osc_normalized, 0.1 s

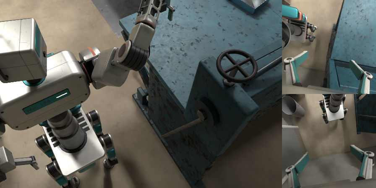R 435 -191 1358, 2 1 -100, 1 100 1, 144. L 66 603 1351, 0 0 -100, 0 100 0, 144. Camera 846 76 2300, -44 25 -86, 50 87 0

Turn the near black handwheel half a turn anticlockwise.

[-0.004, 0.000, 0.063, 0.000, 0.000, 0.000, -1.00, 0.001, 0.000, 0.058, 0.000, 0.000, 0.000, -1.00]
